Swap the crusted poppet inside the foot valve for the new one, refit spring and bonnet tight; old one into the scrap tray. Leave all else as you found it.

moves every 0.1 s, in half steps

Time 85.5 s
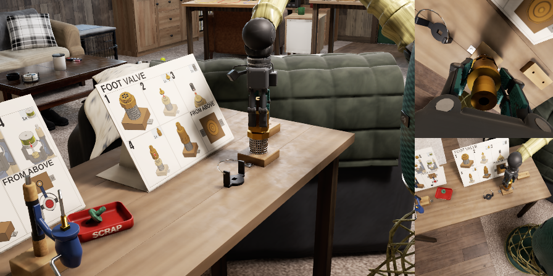C522 R533612572500600499531501595056e586494663

R496498501503606500500
R496498501503608500500
R497498502504608499500
R497498502504606499500
R497498502504606499500
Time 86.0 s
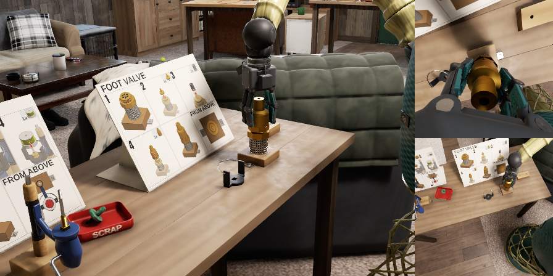C522 R533612572500600499596501527056e591479648

R498498504502606499500
R498498504502606499500
R500498503503600498500
R500496503503564498500
R500496503503522500500
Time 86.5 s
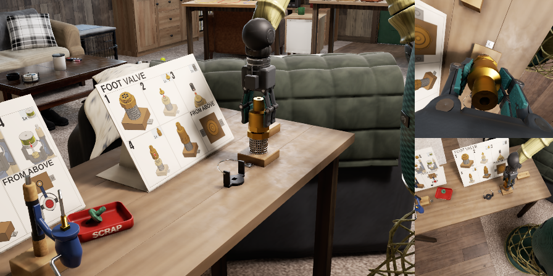C522 R533613572500600500583500444056e595468628

hold
hold
R500500500500500500500
hold
hold
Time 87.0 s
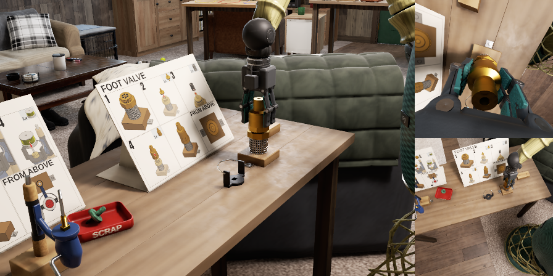C522 R533613572500600499582500443056e595467628

hold
R501498502502496499514
R500496503502488499509
R498498501500454500500
R500500500500416500500
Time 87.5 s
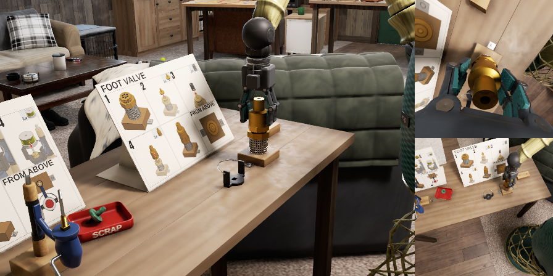C522 R533612572500600500593500464065e594469631

R501502502500398500500
R500502500500394500500
R500500497500394500500
R500500497500394500500
R500500500500394500500
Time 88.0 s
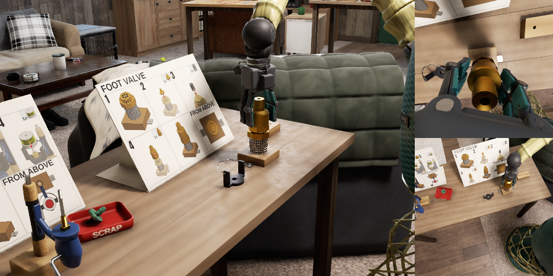C522 R533612572500600500582500558065e589483651

R500500500499394498500
R502500499499396498500
R500502497498396501500
R499500498498394501500
R500500500500394500500
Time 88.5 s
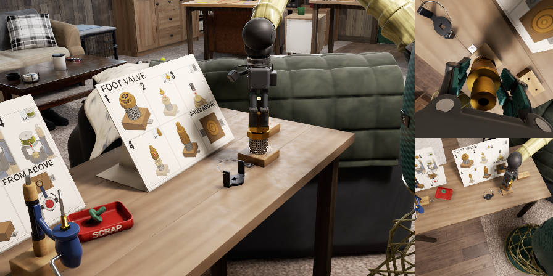C522 R533612572500600500497500600065e585497665

R500500500500396500500
R502500499499396498500
R502500499499394498500
R500502500500394500500
R499502498500396500500
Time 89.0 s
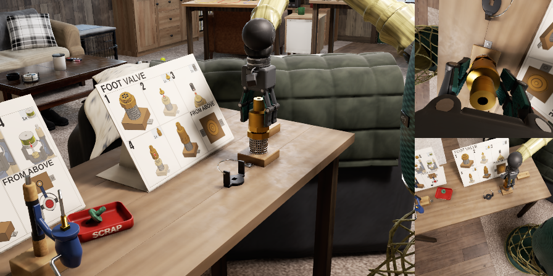C522 R533612572500600500415500552065e582508673

R500500497500396500500
R502500499500396500500
R500500500500394500500
R500500500500396500500
R499500498499396498500
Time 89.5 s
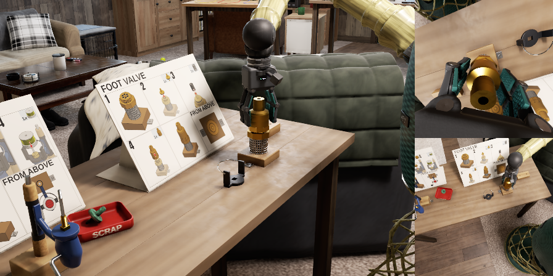C522 R533612572500600500409500459065e580517677

R502500499499396498500e492534513
R500500500500394500500
R500500500500394500500
R500500497500396500500
R500500497500396500500
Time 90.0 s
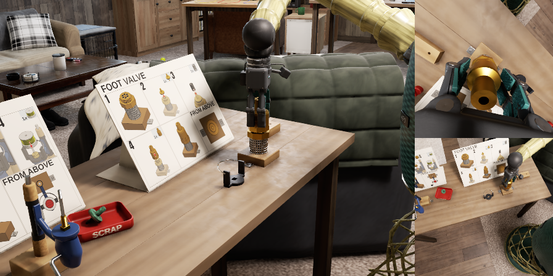C522 R533612572500600500484500401065e578525680

R500500500500402500480e494528509
R500500500500436500500
R500500500500476500500
hold
R500500500500508500500
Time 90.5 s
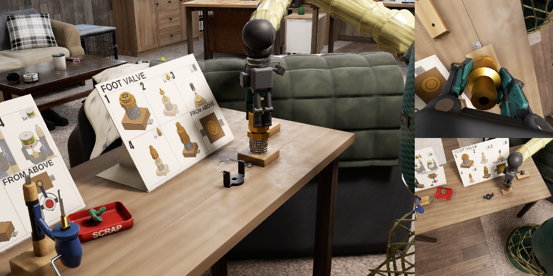C522 R533612572500600500522500402055e577529682

R500500500500546500500
R500500500500584500500
R500500500500604500500
R500500500500608500500e505476489
R500500500502606499500
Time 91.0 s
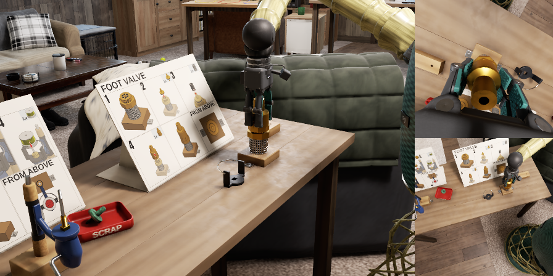C522 R533612572500600500444500417055e579524680

R500500500502606499500
R499500498503606500500
R499500498503606500500e502474486
R499500498502606499500
R499500498500606500500
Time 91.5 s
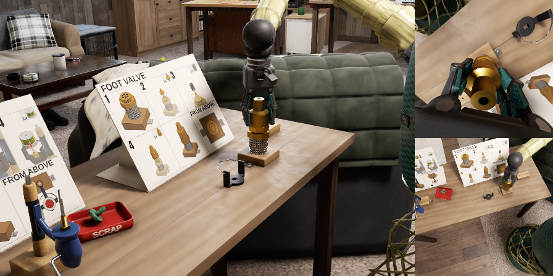C522 R533612572500600500400500501055e580516677

R499500498500606500500
R499500498500606500500
R499500498501606502500
R499500498503606500500
R499500498503606500500
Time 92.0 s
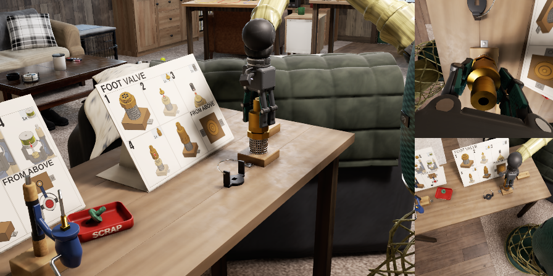C522 R533613572500600500446500584055e582506671

R497500500501606502500
R497500500501606502500
R497500500501606502500
R497500500503606500500
R497500500503606500500e512452458
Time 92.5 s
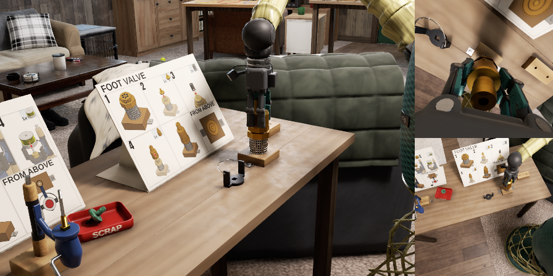C522 R533613572500600499541501591055e586494663

R497500500503606500500
R498500501503606500500
R498500501503606500500
R498500501503606500500
R498500501504606499500
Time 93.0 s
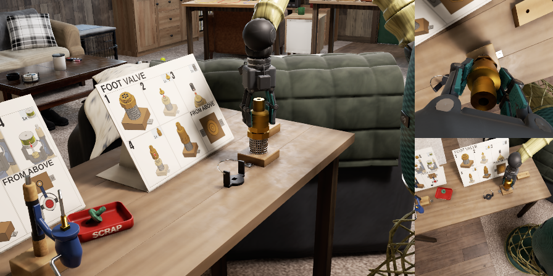C522 R533613572500600499599501516055e590481649

R497498500503606498500
R498498501502606499500
R498498501502598499500
R498498501503562500500
R498498501503522500500
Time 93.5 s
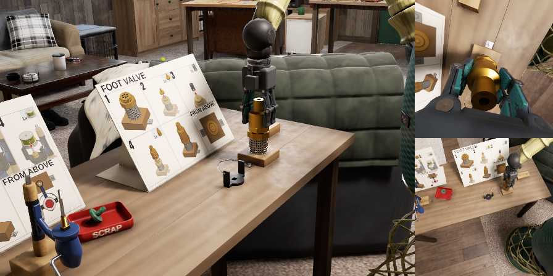C522 R533613572500600500582500443055e594469630

hold
hold
R500500500500500500500
hold
hold
hold
R500500500500500500500
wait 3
R500498500500498500514
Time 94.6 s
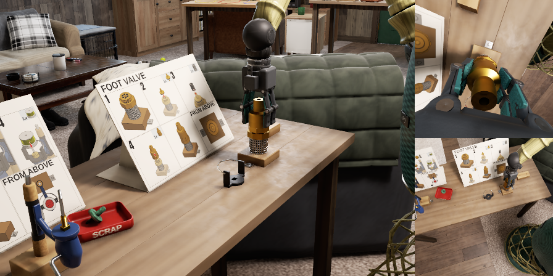C522 R533613572500600500582500442055e595468629

R498498501500488500510
R498498501500452500500
R500500500500414500500
R500502500500394500500
R500502500500392500500
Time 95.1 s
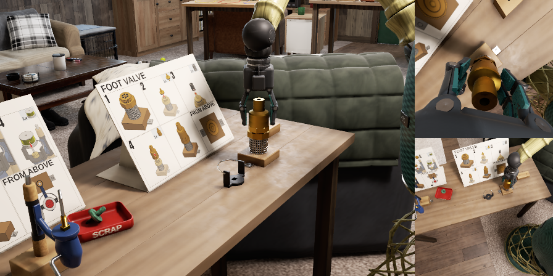C522 R533613572500600500600500503065e592476642

R500500497500394500500
R500500497500392500500
R500500500500392500500
R500502500500392500500
R500502500500392500500
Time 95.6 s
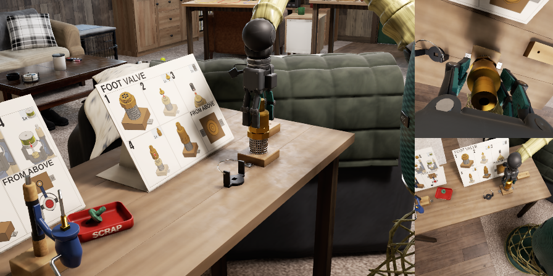C522 R533613572500600500550500586065e587490659

R500500500499392498500
R502500499499392498500
R502500499500392500500
R499500498500394500500
R499502498499394498500
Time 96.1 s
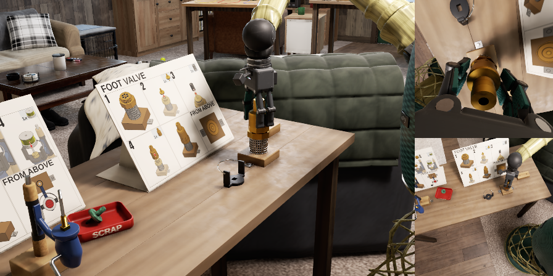C522 R533613572500600500454499589065e583503669

R500502500499392498500
R500500500500392500500
R500500497500392500500
R500500497500398500480
R500500500499436498500
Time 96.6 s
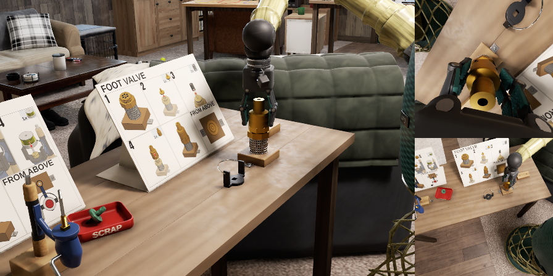C522 R533613572500600500401500514056e580513675

R501500502499474498500
hold
hold
R499500498501542502500
R499500498501582502500e505476487
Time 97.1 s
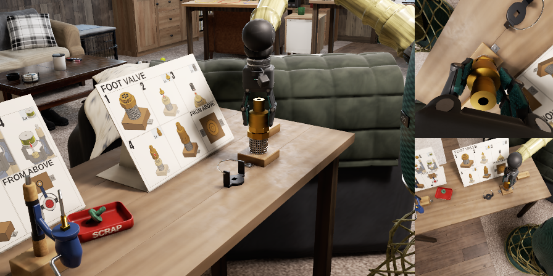C522 R533613572500600500404500529055e581513675

R500500500501598502500
R498500501501598502500
R498500501501598502500
R498500501501600502500
R500500500501600502500
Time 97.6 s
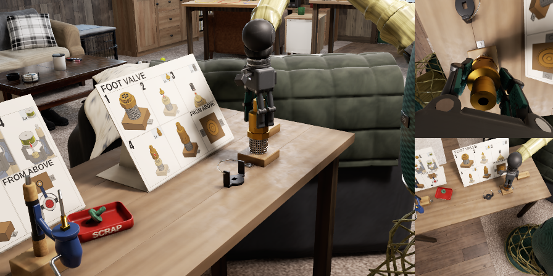C522 R533613572500600499465501594055e583505670

R499500498503600500500
R497500500503598500500
R498500501503598500500
R498500501503598500500e509456464
R498500501503594500500
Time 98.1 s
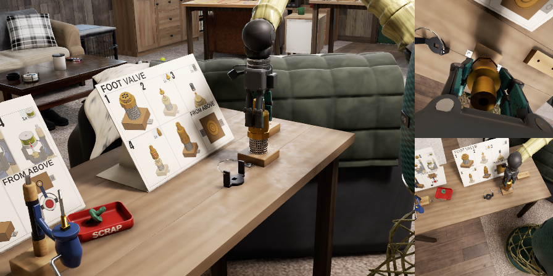C522 R533613572500600499553501585055e586494662

R498500501503580500500
R497500500503564500500
R497500500503546500500
R497500500503534500500
R498500501502530499500
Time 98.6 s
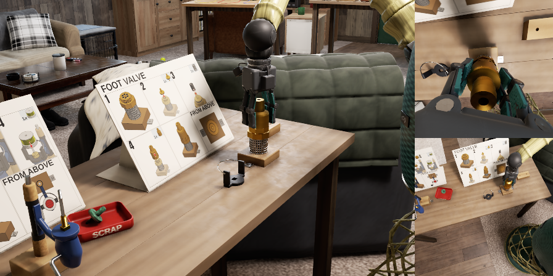C522 R533613572499600499586501551055e588486655

R498498501502528499500
R498498501502522499500
R497498500502514499500
R497498500502512499500
R497498500502510499500
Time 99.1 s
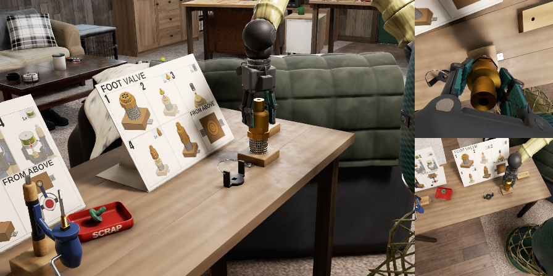C522 R533613572500600499592501538055e589484652

R497498500502512499500
R500500500500500500500
hold
hold
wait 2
R499500498500506500500
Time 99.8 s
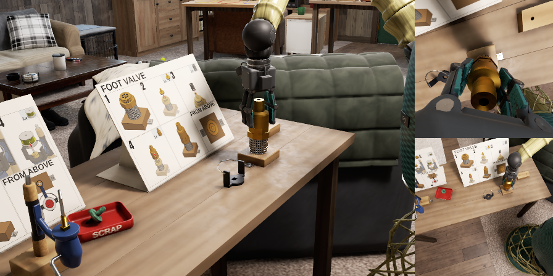C522 R533613572500600499593500537055e589483652

R499500498500512500500
R499500498500514500500
hold
hold
R500500500500508500524
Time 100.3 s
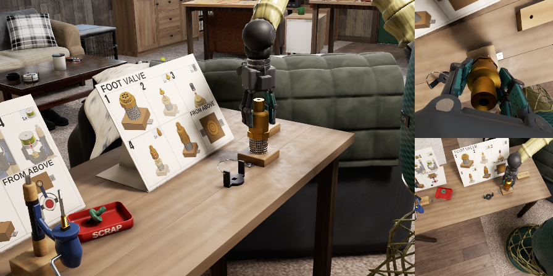C522 R533613572500600499594500535056e589483651

hold
hold
hold
R502498499
R500486497
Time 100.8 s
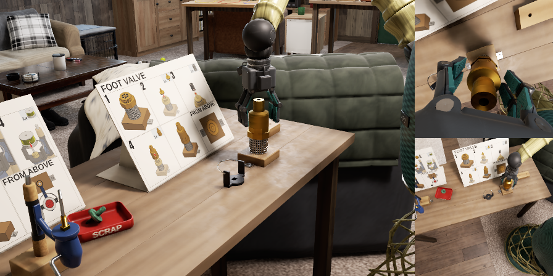C522 R533613572500600499595500532080e589482651

R499472498
R500446500
R500426500
R502412499
R502416499
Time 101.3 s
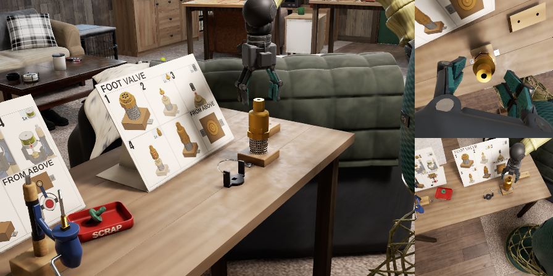C522 R533595572500600499595501532080e598479654

R500432500
R499452498
R499474498
R499486498
hold
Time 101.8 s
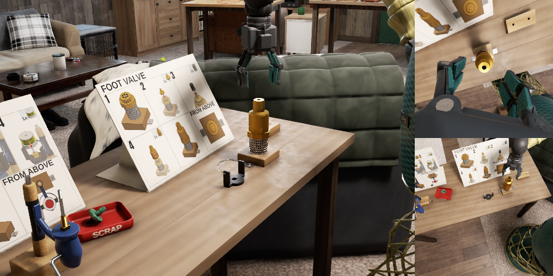C522 R533586572500600499595500531080e604477656

hold
hold
R502500499
hold
hold
hold
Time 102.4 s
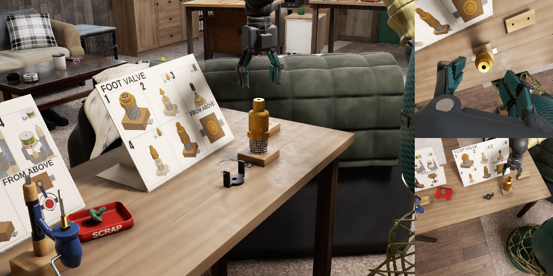C522 R533586572500600499595500531080e604476656

hold
hold
hold
hold
hold
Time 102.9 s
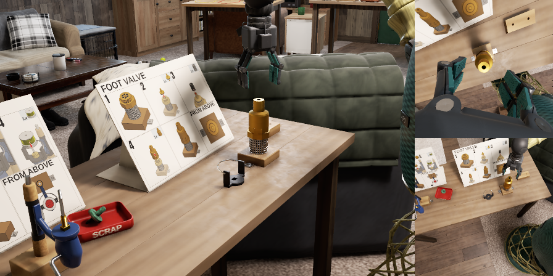C522 R533586572500600499595500531080e604476656

done
